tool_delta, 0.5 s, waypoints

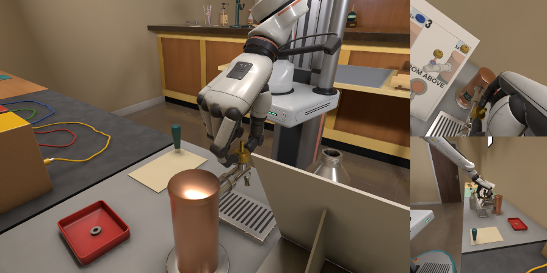R 60 261 420, 0 100 -1, -70 0 -71, 13, tips 24 42 154, 25 88 156, 9 64 89, -15 61 80, -31 59 72. Base. Camera 415, -1 45 89, 100 2 0

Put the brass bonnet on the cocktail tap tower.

R500498502500499591487t502511497i502490496m500500500r500500500l501500500 B500500500
